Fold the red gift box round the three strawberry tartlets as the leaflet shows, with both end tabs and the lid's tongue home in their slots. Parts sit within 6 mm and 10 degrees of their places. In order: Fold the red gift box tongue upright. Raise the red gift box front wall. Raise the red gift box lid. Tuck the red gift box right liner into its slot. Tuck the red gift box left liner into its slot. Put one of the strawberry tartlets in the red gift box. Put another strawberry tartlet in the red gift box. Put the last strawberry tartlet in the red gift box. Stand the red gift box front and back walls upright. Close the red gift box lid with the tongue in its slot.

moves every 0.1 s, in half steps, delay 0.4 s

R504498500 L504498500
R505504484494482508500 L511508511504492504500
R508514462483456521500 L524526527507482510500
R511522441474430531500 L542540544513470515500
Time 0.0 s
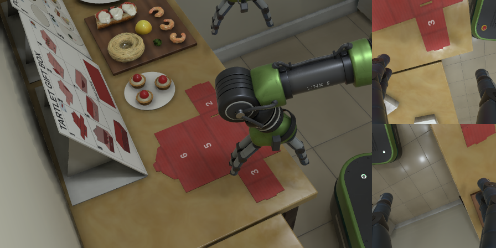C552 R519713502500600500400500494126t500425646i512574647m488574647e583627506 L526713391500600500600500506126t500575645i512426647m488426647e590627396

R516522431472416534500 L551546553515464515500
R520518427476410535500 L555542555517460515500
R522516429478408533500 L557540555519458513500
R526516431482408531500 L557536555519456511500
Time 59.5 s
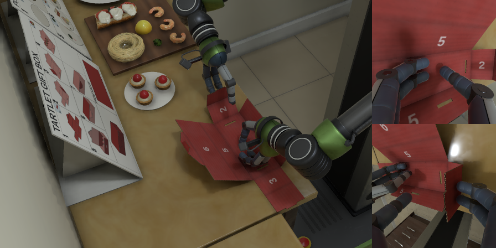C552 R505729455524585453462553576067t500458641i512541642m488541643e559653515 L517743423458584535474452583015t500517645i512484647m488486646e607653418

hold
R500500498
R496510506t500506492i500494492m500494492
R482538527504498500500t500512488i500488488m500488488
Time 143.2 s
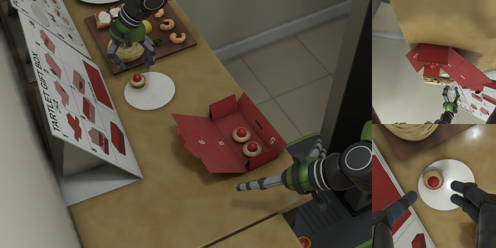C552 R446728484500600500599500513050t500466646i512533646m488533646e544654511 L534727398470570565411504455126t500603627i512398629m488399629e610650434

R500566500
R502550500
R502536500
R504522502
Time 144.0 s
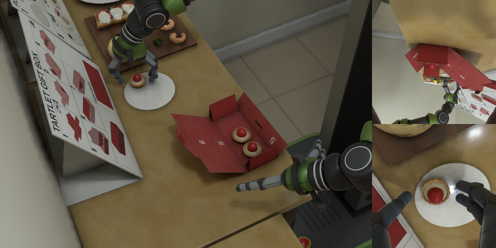C552 R445742484500600500599500513068t500457646i512542646m488542646e540654509 L534727398470570565411504455126t500603627i512398629m488399629e610650434

Rt500505500i500495500m500495500
Rt500505500i500495500m500495500
Rt500505500i500495500m500495500
Rt500505500i500495500m500495500
Rt500505500i500495500m500495500
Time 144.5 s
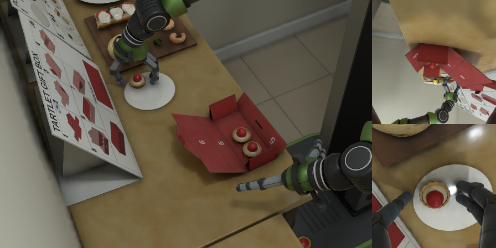C552 R446744485500600500599500513067t500457646i512541646m488541646e539654509 L534727398470570565411504455126t500603627i512398629m488399629e610650434

Rt500505500i500495500m500495500
Rt500505500i500495500m500495500
Rt500505500i500495500m500495500
Rt500505500i500495500m500495500
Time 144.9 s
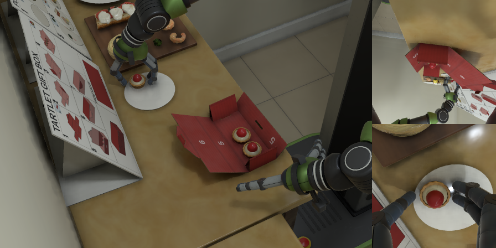C552 R446744485500600500599500513055t500464646i512535647m488535647e539654509 L534727398470570565411504455126t500603627i512398629m488399629e610650434

Rt500505500i500495500m500495500
Rt500500499i500495500m500501500
Rt500503499i500498499m500498499
Rt500506498i500497499m500495499
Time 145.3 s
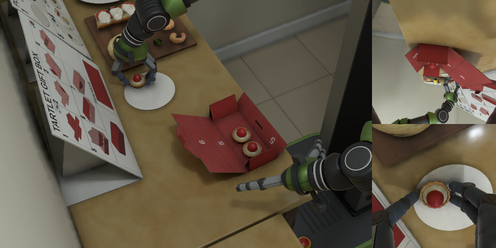C552 R446744485500600500599500513043t500469646i512530647m488530647e539654509 L534727398470570565411504455126t500603627i512398629m488399629e610650434

R500498500t500507499m500495499
R500492500
R500484500i500496499
R502470500
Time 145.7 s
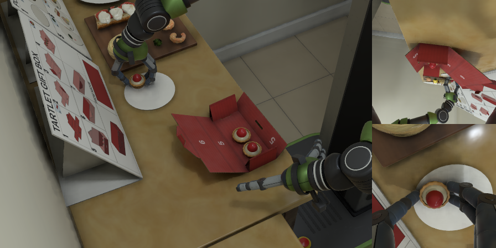C552 R446744485500600500599500513040t500471645i512527647m488528646e539654509 L534727398470570565411504455126t500603627i512398629m488399629e610650434

R502460500
R502452500
R502452500
R500466500
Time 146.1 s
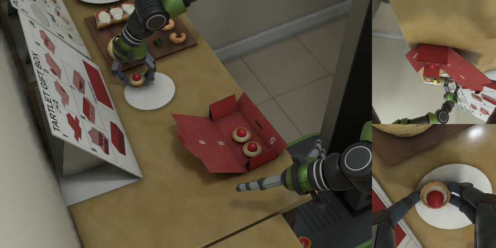C552 R445742484500600500599500513039t500472645i512527646m488528646e539654509 L534727398470570565411504455126t500603627i512398629m488399629e610650434

hold
R502494500
hold
hold
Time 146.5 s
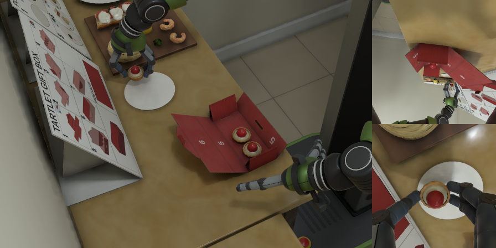C552 R445735484500600500599500513039t500472645i512527646m488528646e542654510 L534727398470570565411504455126t500603627i512398629m488399629e610650434

hold
hold
hold
R502498502
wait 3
R540476494500498502500
R579458488500496502500
R617458485500494500500
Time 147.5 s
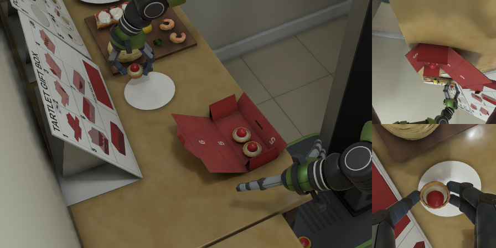C552 R445734484500600500599500513039t500472645i512527646m488528646e542654510 L534727398470570565411504455126t500603627i512398629m488399629e610650434

R633472482500492500500
R639488478500492500500
R636496468498490500500
R625500449498492498500
R614502426498492498500
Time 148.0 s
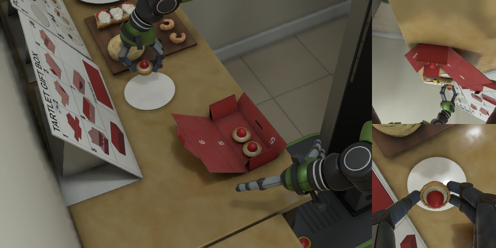C552 R455729483499600500599501515039t500472645i512527646m488528646e553654514 L533727398470570565411504455126t500603627i512398629m488399629e610650434

R603506408500494498500
R598508397500494500500
R594506393498494500500
R594508395498494498500
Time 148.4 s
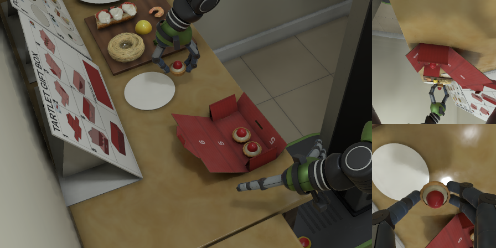C552 R478727478499600500598501520039t500472645i512527646m488528646e568651524 L534727398470570565411504455126t500603627i512398629m488399629e610650434

R588520401498494498500
R579534414500494498500
R553532441
R528520470
